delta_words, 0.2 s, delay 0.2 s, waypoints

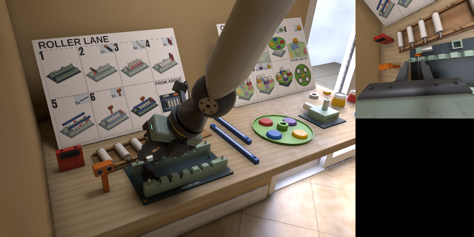R -60 361 504, -55 78 30, 81 40 43, 29. Base. Camera 425, 0 47 88, 100 -1 0

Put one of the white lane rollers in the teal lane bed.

R left 75 up 10 away 48 tipaway 4 ccw 4 tipright 6 open 3 B500499500
